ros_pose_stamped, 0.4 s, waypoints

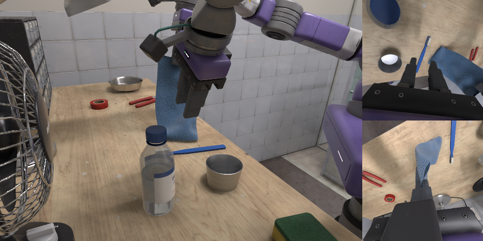R 583 97 1079, 16 18 -97, -55 83 7, 3. L 478 307 1040, 30 -30 -91, 64 -64 42, 28. Camera 342 706 1192, 32 -86 -40, -94 -35 1
right_pose: {position: {x: 0.5825, y: 0.0967, z: 1.0793}, orientation: {x: -0.280, y: 0.952, z: 0.067, w: 0.101}}
right_gripper: {position: 0.0027}
left_pose: {position: {x: 0.4780, y: 0.3069, z: 1.0401}, orientation: {x: 0.902, y: 0.373, z: 0.083, w: 0.199}}
left_gripper: {position: 0.0282}

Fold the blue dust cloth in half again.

right_pose: {position: {x: 0.6183, y: 0.0406, z: 1.0278}, orientation: {x: -0.273, y: 0.953, z: 0.093, w: 0.094}}
right_gripper: {position: 0.0000}
left_pose: {position: {x: 0.4779, y: 0.3070, z: 1.0401}, orientation: {x: 0.902, y: 0.373, z: 0.083, w: 0.199}}
